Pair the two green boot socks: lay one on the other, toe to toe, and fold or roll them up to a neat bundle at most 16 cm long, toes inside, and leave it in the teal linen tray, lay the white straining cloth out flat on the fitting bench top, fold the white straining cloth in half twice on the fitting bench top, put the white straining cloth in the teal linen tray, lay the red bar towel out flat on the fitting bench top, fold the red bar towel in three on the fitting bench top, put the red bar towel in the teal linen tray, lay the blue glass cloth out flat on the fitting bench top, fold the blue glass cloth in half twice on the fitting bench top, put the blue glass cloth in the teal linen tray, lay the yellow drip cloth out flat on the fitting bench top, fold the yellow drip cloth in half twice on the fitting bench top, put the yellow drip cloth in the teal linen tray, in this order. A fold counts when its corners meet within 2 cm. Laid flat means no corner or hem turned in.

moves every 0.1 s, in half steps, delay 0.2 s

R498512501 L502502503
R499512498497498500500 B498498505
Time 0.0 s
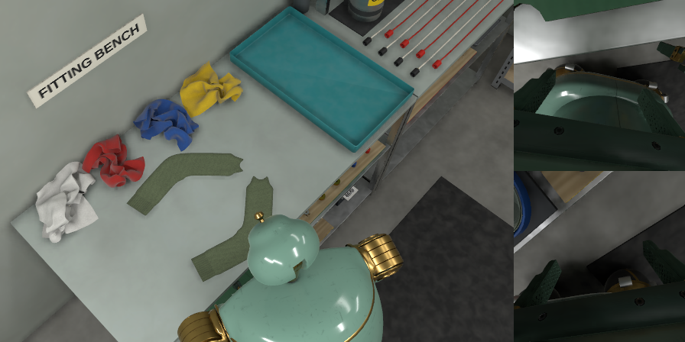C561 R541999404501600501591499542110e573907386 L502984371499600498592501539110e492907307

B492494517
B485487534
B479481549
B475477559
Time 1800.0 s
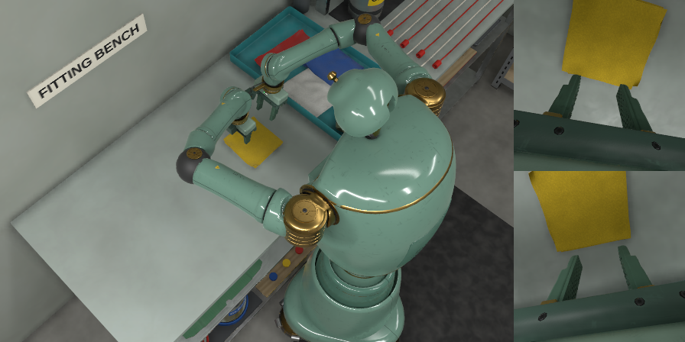C561 R514871510488599493428496569049e594797530 L493872488502599511570506429049e473795410

R494508489499494498503 L510506503
R488514491498494497500 L506512508498506497500
R484520489498494497497 L507518512495508496503
R482526486496492498500 L510526513495510496500
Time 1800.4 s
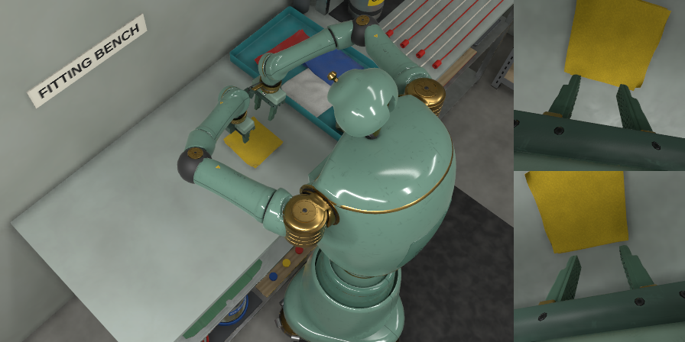C561 R512873511489599492427497569052e593798529 L492873490503599510570505429049e474796411

R481528484496490498497 L511528512496510495497
R483530480495490496500 L519530508497512492500
R486530475495488496500 L528530507497514492500
R494530469493486498500 L541532504497516492500
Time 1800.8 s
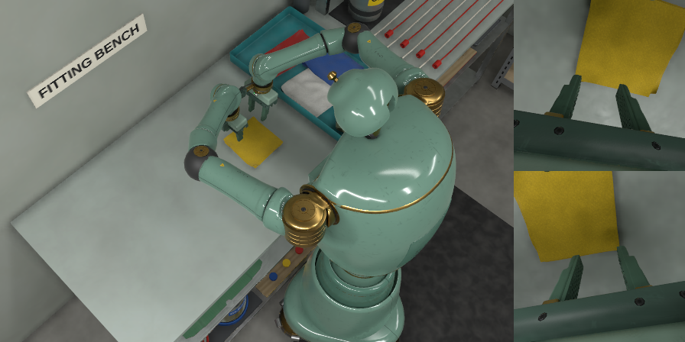C561 R506879514492599490427501568046e587802526 L486879495506600506570500429046e477800416

R497528462493486498500 L554528502498520494500
R498522454494484499500 L562520499498520494500
R499512446496482501503 L566512495500522493500
R503500440 L571502491501522494503
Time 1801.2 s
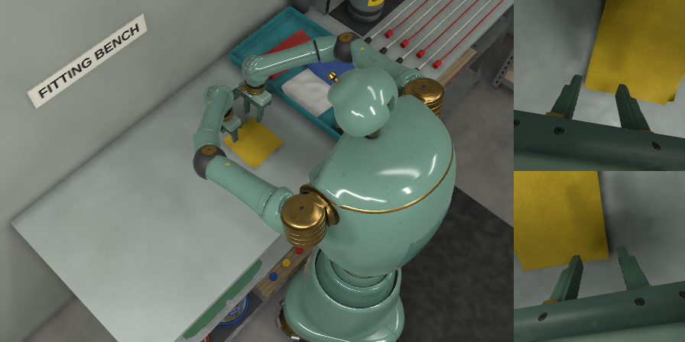C561 R503887517496599487427506568046e582808522 L483886498510600503570495429046e482807420

R506494438497482502497
L578488491502522496496
R506490435495482504497 L580488493504524495500
hold
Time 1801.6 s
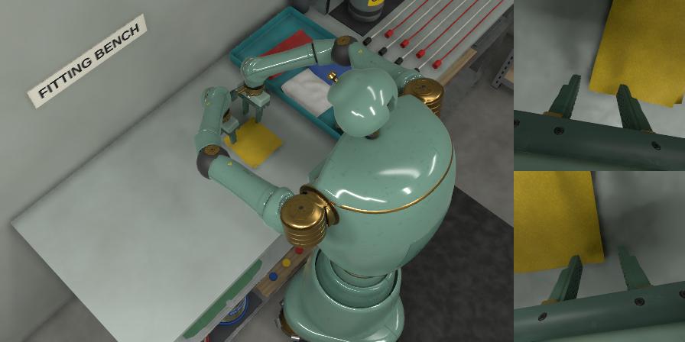C561 R503889518496599487427506568046e580810520 L482889498510599502571494429049e484809422

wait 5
L580488490
hold
hold
L581490491
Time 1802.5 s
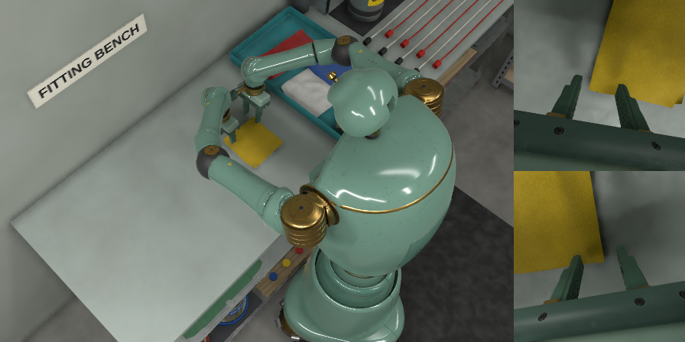C561 R503889518495599486428506569045e581810520 L482888498510599502570495429045e483809421

L581492491
R507494432 L584496495
R507500432 L585502496
R507502432 L588506497504524495500
R505500434 L589504495
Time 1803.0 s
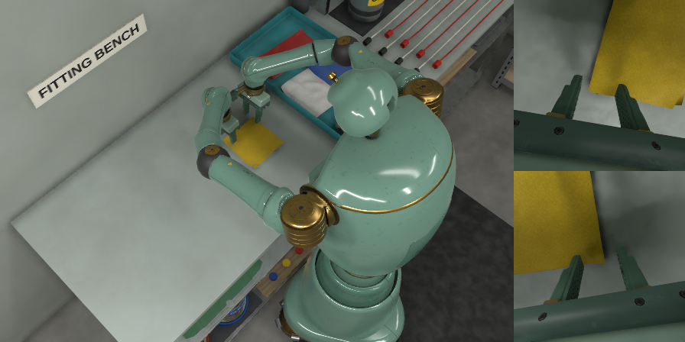C561 R503889518495599486428506569045e581810520 L482889499510599502570494429045e484809422

R505496434 L586498495
R507494432 L584494495
R505492431
L587490492504526495500
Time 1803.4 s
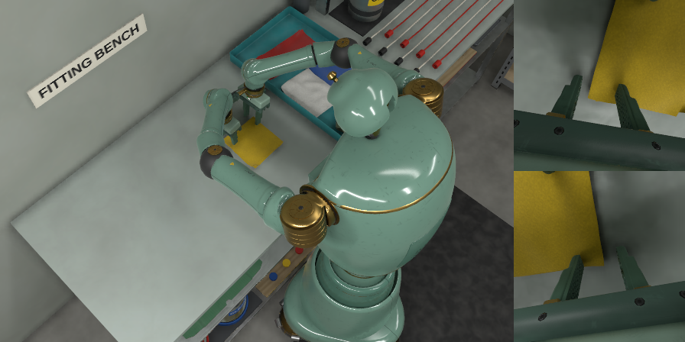C561 R503892518495599486428506569045e580811520 L483892499510599503571495429045e486811423

R504490432
R505492431 L587490492
R505492431
R505492431 L587490492
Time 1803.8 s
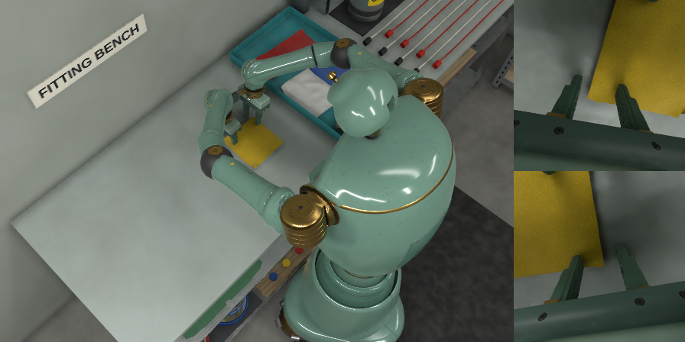C561 R503892518495599487428506569045e580812520 L483893499509600503570495429045e486812423

R505492431 L587490492
L587490492
R504490432
hold
